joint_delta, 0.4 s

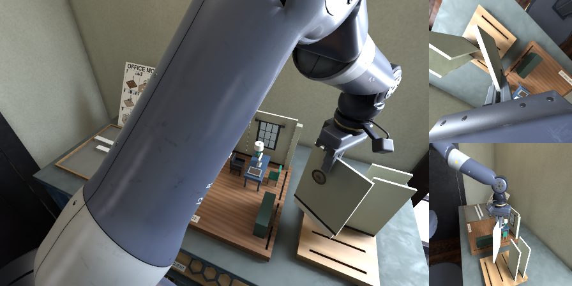R joints 31 48 67 0 65 97, 527 -275 260, 0 0 -100, -79 61 0, 5. Torso joints 595. Base. Camera 62 -156 660, 71 28 -65, 37 -93 1

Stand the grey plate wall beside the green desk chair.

R473519466499517674495 B500500500
